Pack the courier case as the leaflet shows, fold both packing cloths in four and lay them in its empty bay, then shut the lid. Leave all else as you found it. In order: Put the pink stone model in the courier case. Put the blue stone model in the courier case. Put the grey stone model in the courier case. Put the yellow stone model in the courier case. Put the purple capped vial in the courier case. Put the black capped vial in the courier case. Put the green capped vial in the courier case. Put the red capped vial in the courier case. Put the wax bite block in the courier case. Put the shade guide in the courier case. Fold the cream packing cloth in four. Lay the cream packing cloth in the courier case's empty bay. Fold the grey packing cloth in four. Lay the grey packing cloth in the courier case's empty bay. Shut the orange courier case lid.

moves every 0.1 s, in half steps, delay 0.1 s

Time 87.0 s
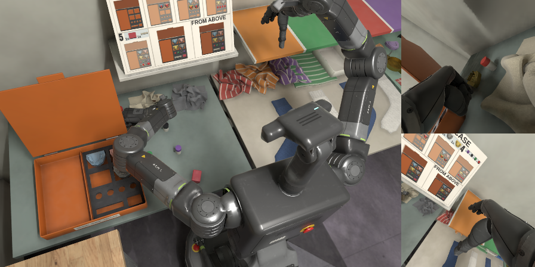C559 R568648435500600499465501594096t515488623i521606624m504606625r487607622l472604602e637650407 L435767415452584477587545483000t521456580i518455624m506457574r490460567l478461560e456707352

L504492504i499498501
L507484513l500500499
L503482514498494496500
L495484510495488492500
L490484505493484487500
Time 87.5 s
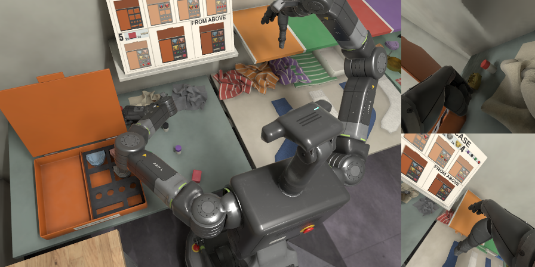C559 R568648435500600499465501594096t515488623i521606624m504606625r487607622l472604602e637650407 L435765417453585475588544484000t521456580i517454624m506457574r490460567l478461559e457706354

L488484501493482487500
L484484501493480485500l500500501
L484486501493480485500
L484486501491480485500
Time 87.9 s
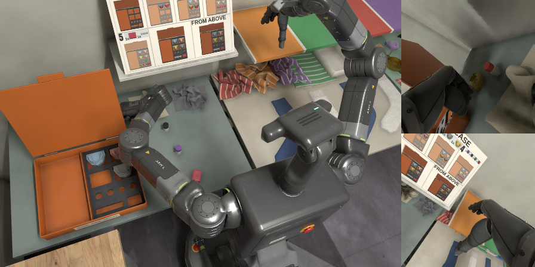C559 R568649435500600499465501594096t515488623i521606624m504606625r487607622l472604602e637650407 L433763418465587465594535494000t521456580i517454624m506457574r490460567l478461559e461705358

L486488501491482487500
L492492499497488492500
L498496498
L500496498500500500500
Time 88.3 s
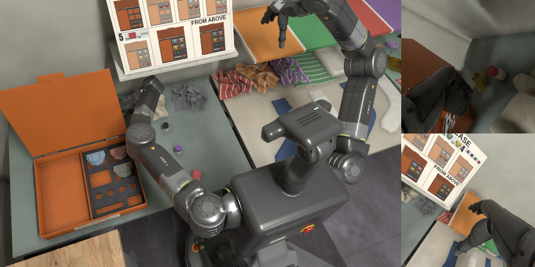C559 R568649435500600499465501594096t515488623i521606624m504606625r487607622l472604602e637650407 L431761418478588457596526504000t521456580i517454624m506457574r490460567l478461560e465705362

hold
hold
Li500498501
Lt500499507i499490503
Lt498507527i497472505
